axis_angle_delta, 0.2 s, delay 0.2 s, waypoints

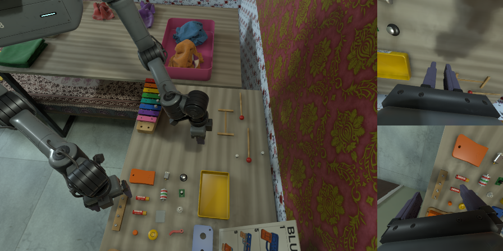R 533 31 905, 0 0 -100, 0 100 0, 94. L 432 398 883, 7 10 -99, -84 54 0, 22. Base. Camera 799 183 1618, -50 22 -84, 41 91 0

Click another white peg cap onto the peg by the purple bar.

right position: 0.0 0.0 0.1
left position: 2.6 3.5 -0.6; rotation: 0.87 0.49 0.03 0.2
base: 0.0 0.0 0.0
